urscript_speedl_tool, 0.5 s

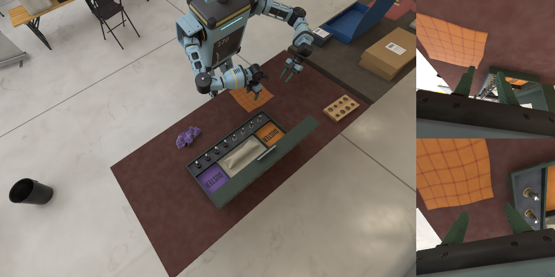R 201 1077 859, 0 100 -1, 58 -1 -82, 66. L 435 1076 984, -47 80 -36, 60 0 -80, 40. Base. Camera 2036, -8 89 45, 100 9 0

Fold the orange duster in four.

speedl(in_tool([0.009, -0.147, 0.138, 0.01, 0.01, 0.03]), a=5) # right
rq_move(131) # right
speedl(in_tool([-0.016, -0.113, 0.089, 0.01, 0.59, 0.03]), a=5) # left
rq_move(162) # left
set_base([0.000, 0.000, 0.000])
